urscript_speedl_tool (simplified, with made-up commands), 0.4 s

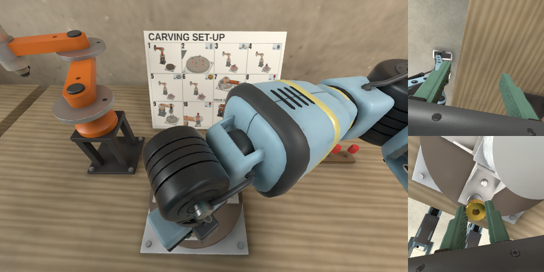R -19 368 88, 0 100 1, 78 0 63, 25. L -479 262 52, -1 100 1, 2 -1 100, 68. Base. Head 0 50. Camera 468, 0 77 64, 100 0 0

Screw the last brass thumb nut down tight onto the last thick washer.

right: speedl(in_tool([0.001, -0.004, 0.004, 0.00, -0.01, -0.01]), a=5)
right: rq_move(255)
left: speedl(in_tool([0.000, 0.000, 0.000, 0.00, 0.00, 0.00]), a=5)
left: rq_move(98)
set_base([0.000, 0.000, 0.000])
set_head([0.00, 0.00])
